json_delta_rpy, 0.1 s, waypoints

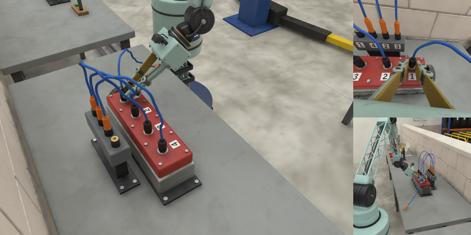R 570 -565 159, -10 -77 -63, -99 14 0, 24. Camera 1327 -846 798, -61 38 -70, 53 85 0

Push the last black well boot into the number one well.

{"arm": {"position": {"x": -0.2, "y": 0.1, "z": -10.7}, "rotation": {"roll": 0.9, "pitch": 0.0, "yaw": 0.0}, "grip": 0.00}}
